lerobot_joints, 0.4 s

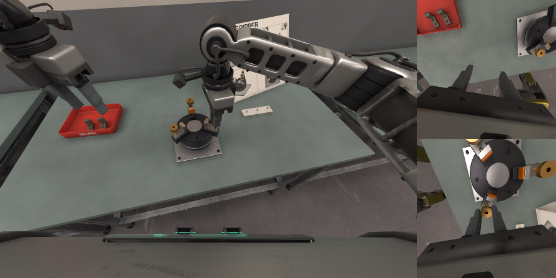R joints 80 18 -77 100 -98 101 154, 403 -20 997, 0 -1 -100, 96 28 0, 24. L joints 90 67 -69 120 -79 108 -139, 359 277 1090, 0 0 -100, -24 -97 0, 60. Torso joints 446. Base. Head 0 55. Camera 112 0 1308, 57 0 -82, 0 -100 0
{"right_j1.pos": 79.9, "right_j2.pos": 17.8, "right_j3.pos": -77.4, "right_j4.pos": 100.0, "right_j5.pos": -98.1, "right_j6.pos": 101.3, "right_j7.pos": 154.0, "right_grip.pos": 21, "left_j1.pos": 89.8, "left_j2.pos": 66.9, "left_j3.pos": -69.2, "left_j4.pos": 119.8, "left_j5.pos": -79.4, "left_j6.pos": 107.8, "left_j7.pos": -139.4, "left_grip.pos": 54, "t1.pos": 446.5, "forward.pos": 0.0, "left.pos": 0.0, "turn_left.pos": 0.0, "pan.pos": 0.0, "tilt.pos": 55.1}

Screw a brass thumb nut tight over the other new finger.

{"right_j1.pos": 80.0, "right_j2.pos": 17.8, "right_j3.pos": -77.4, "right_j4.pos": 100.1, "right_j5.pos": -98.3, "right_j6.pos": 101.3, "right_j7.pos": 154.5, "right_grip.pos": 35, "left_j1.pos": 89.8, "left_j2.pos": 66.9, "left_j3.pos": -69.2, "left_j4.pos": 119.8, "left_j5.pos": -79.4, "left_j6.pos": 107.8, "left_j7.pos": -139.4, "left_grip.pos": 54, "t1.pos": 446.5, "forward.pos": -0.1, "left.pos": 0.0, "turn_left.pos": 0.0, "pan.pos": 0.0, "tilt.pos": 55.1}
